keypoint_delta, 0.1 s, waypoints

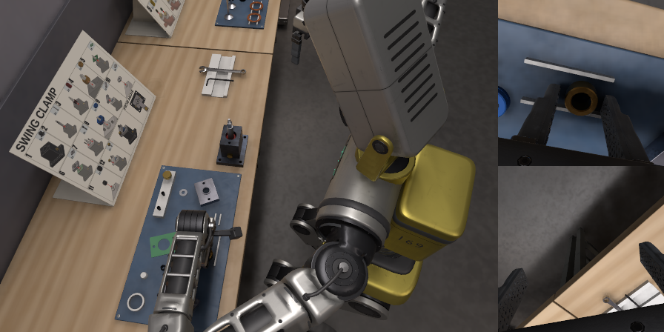R 150 664 765, 0 100 0, -65 0 -76, 110. L -132 876 247, 0 100 0, -14 0 -99, 42. Base. Camera 898, -2 87 50, 100 2 0

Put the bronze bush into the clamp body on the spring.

R500500501499500499499499498 L500500500506500541494500458 B500500500
